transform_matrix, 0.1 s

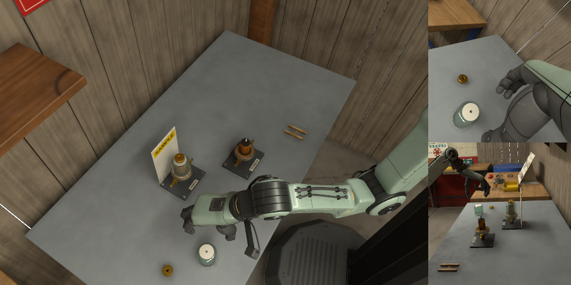R 507 210 135, 0 -1 -100, 100 -1 0, 78, tips 19 8 149, 31 105 150, 8 105 150, -13 48 79. Camera 414 503 974, 16 -55 -82, -96 -27 0
matrix: 0.011 1.000 -0.003 0.507 1.000 -0.011 -0.014 0.210 -0.014 -0.003 -1.000 0.135; gripper: 0.078; thumb: 0.019 0.008 0.149; index: 0.031 0.105 0.150; middle: 0.008 0.105 0.150; ring: -0.013 0.048 0.079

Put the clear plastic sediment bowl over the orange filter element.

matrix: 0.002 1.000 0.003 0.509 1.000 -0.002 0.000 0.232 0.000 0.003 -1.000 0.114; thumb: 0.019 0.007 0.149; index: 0.030 0.104 0.150
